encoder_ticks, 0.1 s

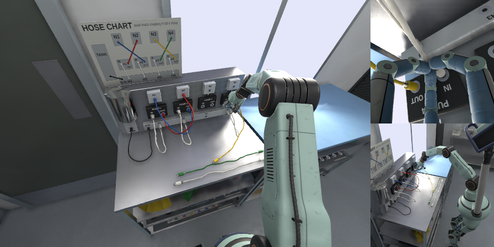R joints 26 45 68 26 38 -74, 672 -268 138, 48 2 -88, 75 51 42, 4, tips 0 -11 134, 13 -4 134, -5 0 133. Torso joints 291. Base. Head -15 45. Camera 45 189 696, 69 -18 -70, -26 -97 0
2342,2564,2818,2347,2477,1207,4,0,-11,134,13,-4,134,-5,0,133,291,0,0,2048,1877,2559

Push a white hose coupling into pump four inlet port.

2335,2584,2778,2340,2482,1223,0,0,0,128,-2,-1,127,5,-3,126,291,0,0,2048,1876,2559
